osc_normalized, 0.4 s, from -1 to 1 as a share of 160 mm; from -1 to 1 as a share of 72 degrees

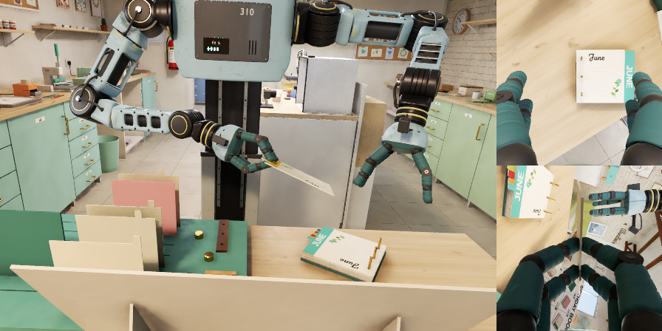R 355 98 204, 41 88 -25, -19 35 92, 0, tips 18 -4 130, 19 7 130, -19 6 131, -19 -5 130. L 426 348 180, 36 -23 -91, -54 -84 0, 112, tips 18 66 131, 19 -66 131, -19 -66 131, -19 66 131. Base. Camera 1062 39 441, -94 2 -33, 0 100 4

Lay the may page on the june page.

[-0.034, 0.349, -0.352, 0.138, 0.077, -0.160, 1.00, 0.000, 0.000, 0.000, 0.000, 0.000, 0.000, 0.000, 0.000, 0.000, 0.000, 0.000, 0.000, -0.002, 0.003, 0.000, 0.000, 0.000, 0.000, -1.00, 0.000, 0.000, 0.000, 0.000, 0.000, 0.000, 0.000, 0.000, 0.000, 0.000, 0.000, 0.000, 0.000, 0.000, 0.000]
